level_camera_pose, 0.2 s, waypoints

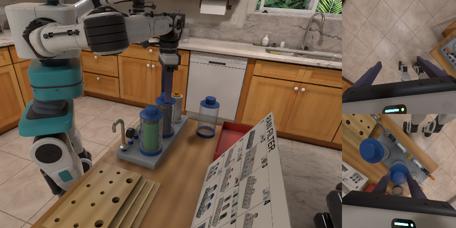R -1 332 774, 0 100 0, -21 0 98, 58. L -169 241 1296, 0 100 0, 54 0 -84, 128. Base. Camera 536, 3 47 88, 100 -5 0
R500583444500600500479500598058 L458560574500600500554500416128 B500500500

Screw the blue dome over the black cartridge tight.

R500583443500600500480500598033
